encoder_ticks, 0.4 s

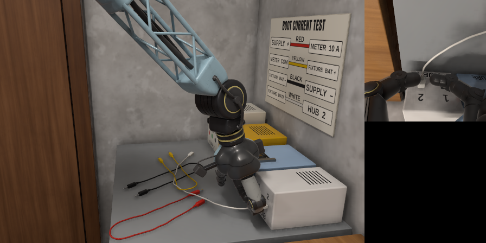R joints 15 47 9 89 -18 28 -66, 880 -141 855, 30 -8 -95, 33 94 2, 14, tips 0 -20 158, 30 119 161, 0 18 160, -30 121 160. Torso joints 465. Camera 390 -631 1261, 50 82 -28, 85 -52 0
2219,2582,2149,3057,1848,2365,1296,14,0,-20,158,30,119,161,0,18,160,-30,121,160,465

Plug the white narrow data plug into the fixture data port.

2138,2580,2134,3041,1848,2390,1361,16,0,-22,158,30,125,156,0,18,160,-30,126,156,464
